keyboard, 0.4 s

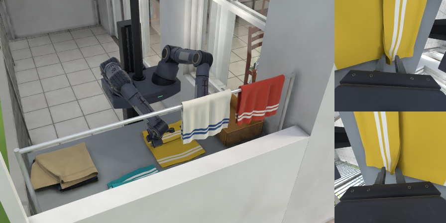R -93 1310 1444, -24 85 48, 37 53 -76, 26. L 120 1309 1543, -23 85 47, -37 -53 77, 26. Base. Camera 2143, 0 60 80, 100 0 0

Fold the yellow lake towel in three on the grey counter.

R> d4 r10 s8 k1 e1 l1 z3 L> d4 r9 s6 k1 l1 z3
